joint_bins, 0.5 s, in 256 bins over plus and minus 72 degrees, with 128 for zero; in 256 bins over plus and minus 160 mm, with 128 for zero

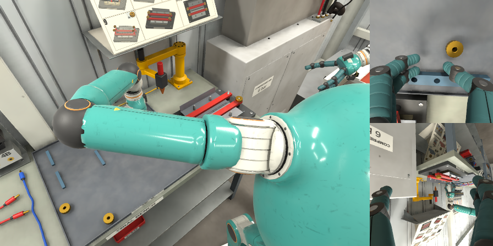R joints 13 58 27 119 110 -80 -138, 398 -284 152, 26 79 -56, -95 31 0, 126, tips 0 -75 146, 12 74 147, -12 74 147. L joints 73 96 -63 105 -85 73 50, 443 428 48, -1 -1 -100, 93 37 -2, 37, tips 0 28 146, 12 -26 147, -12 -26 146. Torso joints 413. Base. Camera -146 431 683, 64 -20 -74, -29 -96 0

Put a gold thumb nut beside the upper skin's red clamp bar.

128 128 128 128 128 128 128 255 128 128 128 128 128 128 128 128 128 131 124 123 115 129 128 118 74 128 128 128 128 128 128 128 128 128 128 128 128 128
